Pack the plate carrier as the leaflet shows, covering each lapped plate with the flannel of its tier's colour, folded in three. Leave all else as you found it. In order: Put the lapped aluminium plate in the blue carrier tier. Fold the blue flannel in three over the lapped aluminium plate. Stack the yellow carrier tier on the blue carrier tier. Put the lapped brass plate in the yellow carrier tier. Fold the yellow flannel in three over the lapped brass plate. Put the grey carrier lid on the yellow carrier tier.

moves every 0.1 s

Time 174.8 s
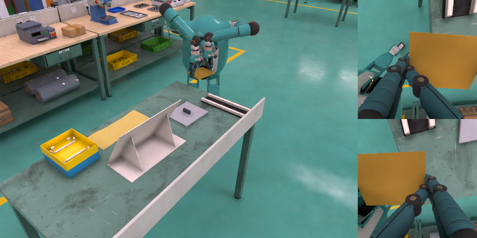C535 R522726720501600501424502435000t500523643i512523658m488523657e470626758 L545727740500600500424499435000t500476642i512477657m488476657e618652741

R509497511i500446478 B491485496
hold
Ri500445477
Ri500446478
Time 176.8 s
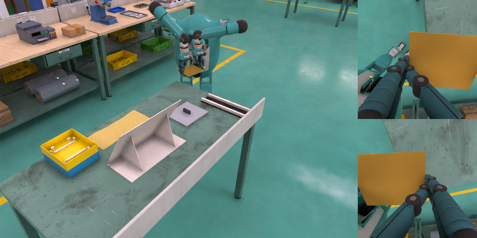C535 R505725728502600501423502436000t500523643i512523658m488523657e455626766 L529726748500600499423500436000t500476642i512477657m488476657e602652747

Ri500446478
hold
Ri500445477
Ri500446478
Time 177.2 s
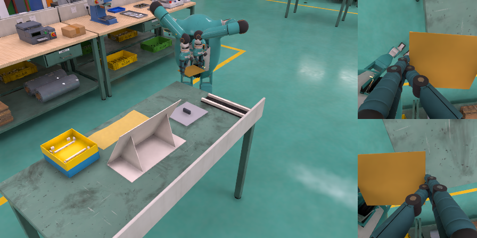C535 R506725728501600501423502436000t500523643i512523658m488523657e456626766 L530726747500600499423500436000t500476642i512477657m488476657e603652747

hold
Ri500445477
Ri500446478
R511496509501499497500 L490491492496500504500
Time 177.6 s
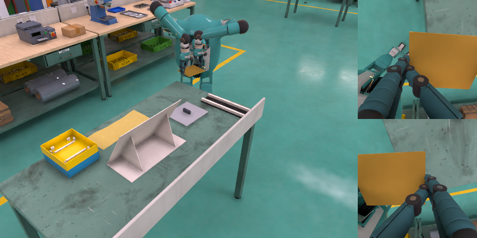C535 R506725728501600501423502436000t500523643i512523658m488523657e456626766 L530726747500600499423500436000t500476642i512477657m488476657e603652747

Ri500445477
R512497509i500446478 L490492491 B499500500
hold
hold
